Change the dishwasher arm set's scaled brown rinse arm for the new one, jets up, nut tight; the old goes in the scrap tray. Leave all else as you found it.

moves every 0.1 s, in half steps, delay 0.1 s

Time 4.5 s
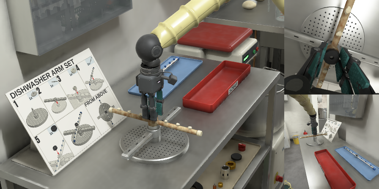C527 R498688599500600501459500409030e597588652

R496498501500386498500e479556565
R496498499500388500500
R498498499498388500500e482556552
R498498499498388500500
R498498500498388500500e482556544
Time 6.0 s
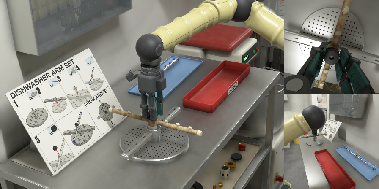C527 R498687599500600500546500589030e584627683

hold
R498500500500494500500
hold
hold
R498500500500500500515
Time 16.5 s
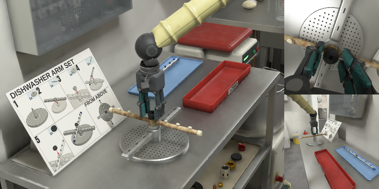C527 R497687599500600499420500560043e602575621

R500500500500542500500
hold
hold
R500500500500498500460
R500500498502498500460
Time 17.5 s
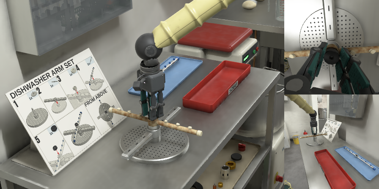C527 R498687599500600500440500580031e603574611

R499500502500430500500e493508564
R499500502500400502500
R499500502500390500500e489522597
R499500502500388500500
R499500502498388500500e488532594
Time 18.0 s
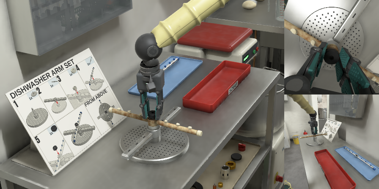C527 R498687599501600501402500517031e602576627

R499500502498388500500
R499500502498388500500e483542589
R496500501498388500500
R496500501498388500500e480550579
R496500501500386500500
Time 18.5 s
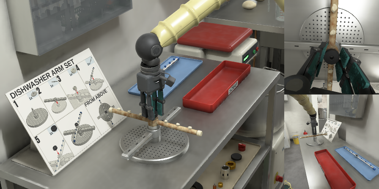C527 R498687599500600500435500424031e598586649

R496500501498386500500e482556568
R496500501498388500500
R498500500500388500500e479556557
R498500500500388500500
R498500500498388500500e480556546
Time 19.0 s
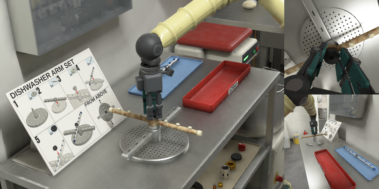C527 R498687599500600501534501406031e593599666

R498500500498388500500
R498500499500388500500e480556536
R498500499500388498500
R498500499498388499500e480554529
R498500499500388500500e482552527
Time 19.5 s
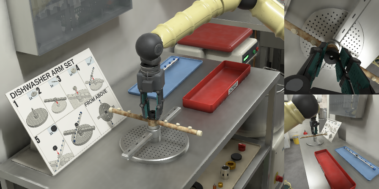C527 R498687599500600501598500483031e589613676

R498500500500390498500
R498500500500394498500e484546520
R498500500500394500500
R498500500500392500500e485544514
R498500500500392500500
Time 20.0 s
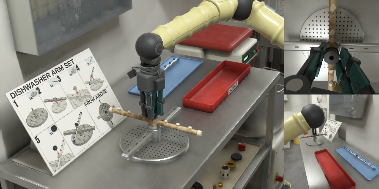C527 R498687599500600500567500574031e585625682

R498500500500406500500e486538510
R498500500500446500500
hold
hold
R498500500500500500514
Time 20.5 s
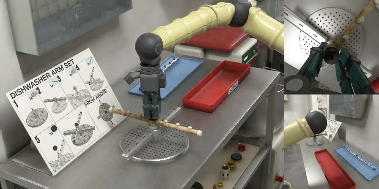C527 R498687599500600500519500598031e582633684

R498500500500500500512
hold
hold
R500500498500502500500
R500500500500532500500
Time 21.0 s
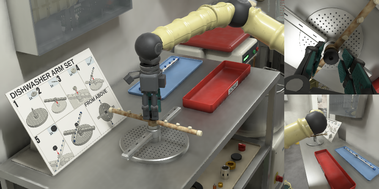C527 R497687599500600500519500598043e582633684

R502500500502574500500e508472492
R502498500502598500500
R500500498500606500500e513462486
R500498500500606500500e513464486
R500500500500606500500
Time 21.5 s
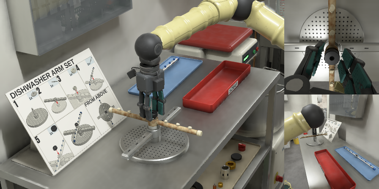C527 R497687599500600500582500558043e584625682

R500500500500608500500e514456482
R500498500500608500500
R500498500500610500500e517454475
R502498500500612500500e516456473
R501498498500610500500
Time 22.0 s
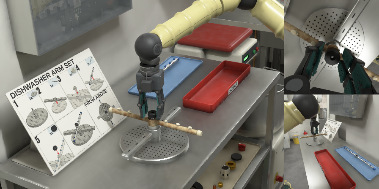C527 R497687599500600500592500460043e588613676

R500498500500610500500e516450465
R500498500500612500500e516452463
R500500500500612500500
R500500498500610500500e517448453
R500498498502610500500e517452451
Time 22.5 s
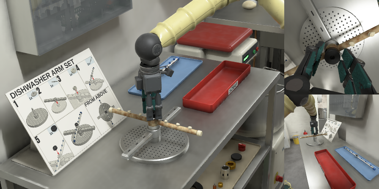C527 R497687599500600500511500401043e593600666

R500498500502610500500
R500498500500612500500e520452439
R501498498500612500500
R502500500500610500500e518456432
R500498500500610500500
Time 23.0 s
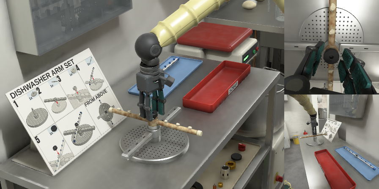C527 R498687599501600500420500441043e598587650

R500498500500610500500e516462422
R500498500502610500500e515466420
R500500500502612500500
R500500500500590502500e512476429
R500498500500546502500
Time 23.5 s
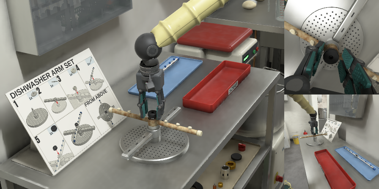C527 R497687599500600500408500539043e602577628

hold
hold
R501500498500498500460
R501500498500500500460
R500500500500500500460
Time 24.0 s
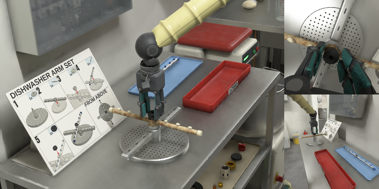C527 R498687599500600500413500549032e602575624

hold
R499500502500478500500
R498500500500434500500
R499500502500402500500e487528581
R498500500500390500500
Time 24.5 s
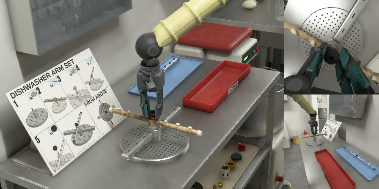C527 R498687599500600500402500519030e602576628

R499500502500388500500e483540589
R498500500500388500500
R497500503498386500500e481548581
R496500501498386500500e480552579
R496500501500388500500
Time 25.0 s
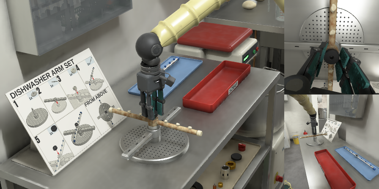C527 R498686599500600500434500425030e598586650

R498500500500388500500e479554565
R498500500500388498500
R498500500500388498500e478556555
R498500500500388500500
R498500500498386500500e482554546
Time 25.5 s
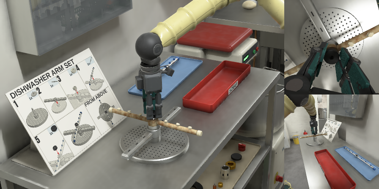C527 R498686599500600500532500405030e593600666

R498500500500386500500e481556542
R498500500500388500500
R498500500498390500500e483552533
R498500500498392500500e483554531
R498500500500392500500
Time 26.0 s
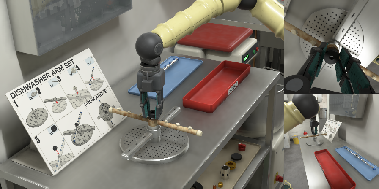C527 R498686599500600500598500480030e588614676

R498500500500392500500e483548523
R498500500500394498500
R498500500500394498500e486546518
R498500500500394500500
R498500500500394498500e485546514
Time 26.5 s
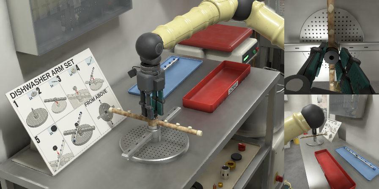C527 R498686599499600500570500572030e585626682

R498500500500400498500
R498500500500436500500
hold
R498500500500496500500
hold
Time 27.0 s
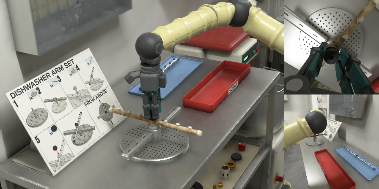C527 R498686599500600500519500598030e582633684

hold
R498500500500500500515
R498500500500500500512
hold
hold
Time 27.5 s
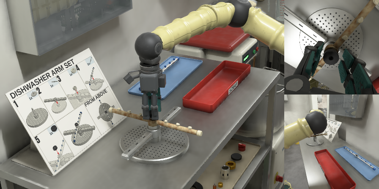C527 R497686599500600500519500598043e582633684

R501500498500508500500
R500500500500544500500e503488497
R500500500500584500500e506476492
R502500500500602500500
R501500498500606500500e513460486
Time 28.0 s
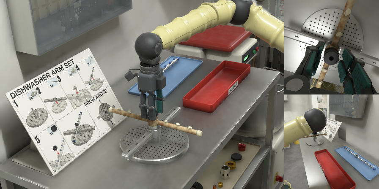C527 R497687599500600500558500582042e583630684

R500498500500606500500e513462485
R498500500500606500500e512460483
R500498500500606500500e514458480
R500498500500606500500
R500500500500608500500e515456476
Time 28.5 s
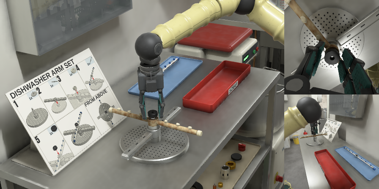C527 R497687599500600500600500496042e587619679

R500498498500610500500
R500500498500610500500e515452470
R500498500500610500500
R500498502500610500500e516452463
R500498500500610500500
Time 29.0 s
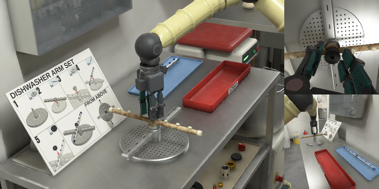C527 R497687599500600500547500412043e591605671

R500498498500612500500e518450454
R501498498500612500500
R502500500500610500500e518452446
R500498500500610500500
R500498500500610500500e517454436
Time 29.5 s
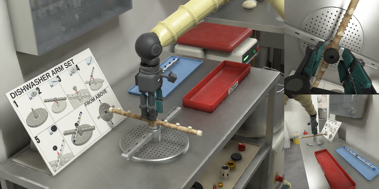C527 R497687599500600500447500415042e596592658

R500498500500612500500
R502500500500612500500e517458428
R500500500500610500500
R500500500500610500500e515466418
R500498500502610500500
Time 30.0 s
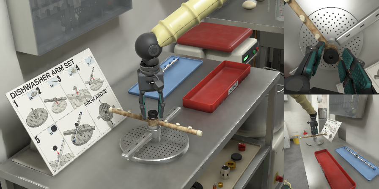C527 R497687599500600499400500503042e600580638

R500498500502582500500e509480436
R500498500500536500500
hold
R500502502500500500460
R501500496500500502460
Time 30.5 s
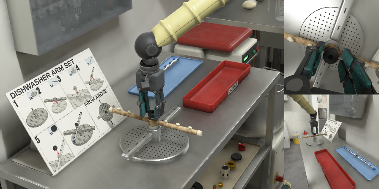C527 R497686599500600500413501549043e602576626

R501500498500500500460
R499498502500500500468
hold
R499498502500470500500
R500498502500424500500
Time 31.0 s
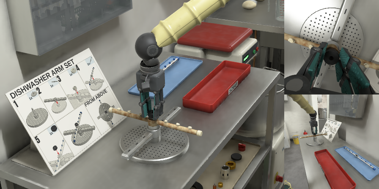C527 R498687599500600500412500547030e602576625

R500498502500396500500e489528583
R499498502500390500500
R499498502500388500500e485540588
R499498502500388500500
R497498503498388500500e482548578
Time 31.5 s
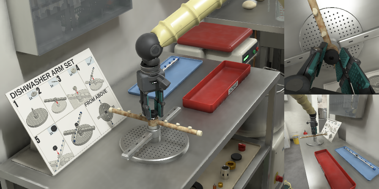C527 R498686599500600501411500454030e599583644

R497498503498388500500
R497498503500388500500e480554569
R496498501500388500500
R496498501498388500500e481554556
R496498501500388500500e482556552
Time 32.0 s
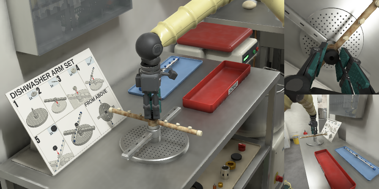C527 R498686599500600500495500400030e594596662

R496498501500388500500
R496498501498388500500e482554544
R496498501498388500500
R496498501498386500500e482554535
R496500499498388500500
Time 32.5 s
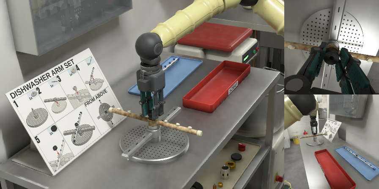C527 R498686599500600501584500446030e590609674

R496498499498392500500e482552529
R498498499498394500500
R498498499498392500500e485548522
R498498499500392498500
R498498500500394498500e485546516
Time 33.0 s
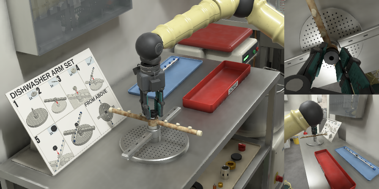C527 R498686599500600501590500543030e586622681

R498498500500394500500
R500502498500394500500e487544514
R500500500500406500500
R500498500500446498500
R500492500500484500500
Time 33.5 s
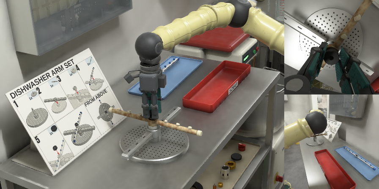C527 R497686599500600500521500598030e582633684

R500490500
R500492500
hold
hold
R501486498e498500499
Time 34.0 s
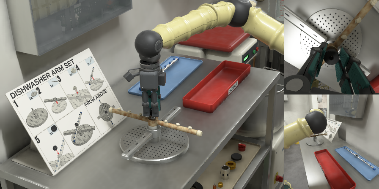C527 R497685599500600500519500598030e583632684

R501472498
R513462501
R528462505500502500500
R557478513500506500500e534486531
R579496520500508500500e547496548
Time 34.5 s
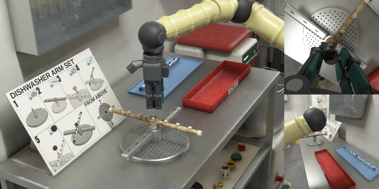C527 R502677600499600500521500598030e585629685

R594506522500508498500
R602508522500510498500
R602514520500510498500e562496553
R597524519500510498500e557506550
R578548516499510496500e543514541
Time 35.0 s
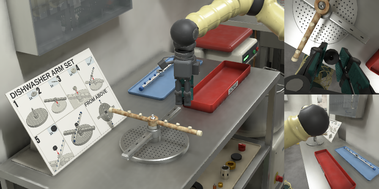C527 R528679605499600500529500596030e601627699

R558568510499510496500e527524533
R532586506500510498500e508534523
R513592503500508500500e494538516
R504582501500506500500e485538508
R500564500500504500500
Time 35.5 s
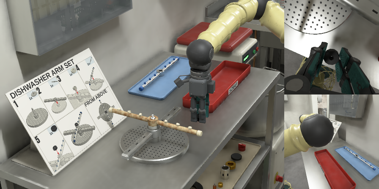C527 R538700608500600500537500593030e606634707

R500544500500504500500
R502526500
R501512498
hold
R500500500
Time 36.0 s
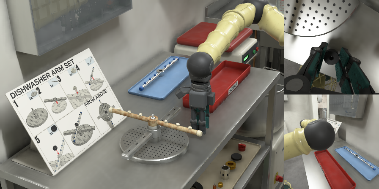C527 R539709608500600500539500592030e604638708

hold
R500502500
R502510500
R502522500
R500526500e492520502
R500524500500500500519
R500516500
